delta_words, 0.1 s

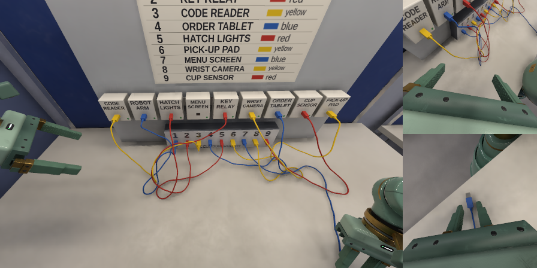R 343 463 28, -21 88 -43, -90 0 44, 30. L -303 277 229, 56 76 32, 49 0 -87, 110. Base. Head -3 44. Camera 497, 0 70 72, 100 0 0

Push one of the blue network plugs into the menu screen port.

R left 2 down 9 near 5 tipaway 0 L tipaway 0 B500500500
